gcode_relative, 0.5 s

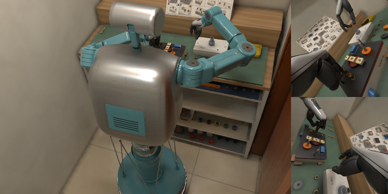R 578 -165 966, 0 0 -100, 67 74 0, 22, tips 23 42 124, 21 97 125, 4 61 125. L 530 68 909, 27 -8 -96, -85 45 -28, 0, tips 21 -44 80, 18 -46 124, 7 -43 75. Base. Camera -765 -413 1984, 60 29 -74, 32 -94 -10

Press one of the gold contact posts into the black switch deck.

T1 G91 G1 X0.0 Y0.0 Z0.0 A0.0 B0.0 C0.0 S21.4
T2 G91 G1 X-22.5 Y-0.9 Z1.8 A0.0 B0.5 C0.0 S0.0
T2 M100 (index) 0.3 0.9 -0.3
